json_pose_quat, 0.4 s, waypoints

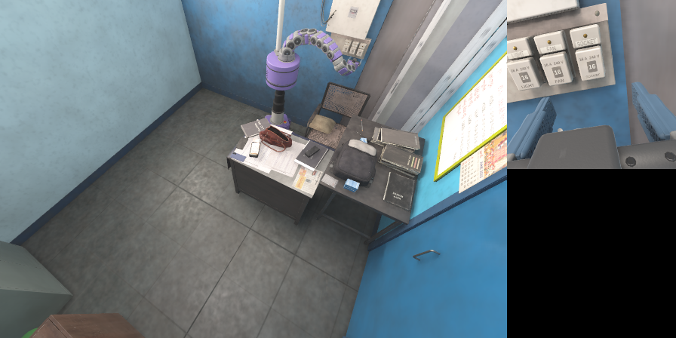R 676 -190 432, 61 79 -1, 79 -61 0, 94. Base. Camera -528 -2090 1566, 5 55 -83, 99 -12 -2
{"arm": {"position": [0.676, -0.190, 0.432], "rotation": [0.313, -0.636, -0.313, -0.632], "gripper": 0.094}, "base": [0.000, 0.000, 0.000]}

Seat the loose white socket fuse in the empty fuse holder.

{"done": true}
